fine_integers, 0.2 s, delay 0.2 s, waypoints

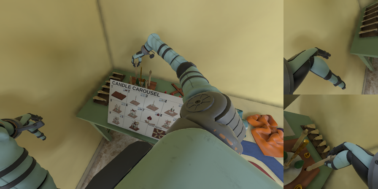R 564 -443 200, 4 2 -100, 69 72 4, 6, tips 13 31 105, 20 51 106, 6 47 106. L 441 154 227, 0 0 -100, -100 0 0, 81, tips 13 10 103, 18 -89 104, 3 -90 105. Base. Head -41 49. Camera 86 -54 626, 44 -43 -78, -66 -75 4
56421,-44271,19987,11595,28824,479,595,1299,3081,10458,1966,5140,10569,558,4732,10568,44070,15392,22703,22220,-22202,-60,8060,1276,1033,10332,1781,-8903,10426,344,-8951,10525,0,0,0,-7190,8501

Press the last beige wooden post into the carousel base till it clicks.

56436,-44052,18561,11586,28773,451,0,1307,3459,10413,1936,5003,10532,551,4562,10495,44074,15398,22673,22219,-22205,-38,8060,1276,1033,10332,1781,-8903,10426,344,-8951,10525,4,-2,0,-7065,8518
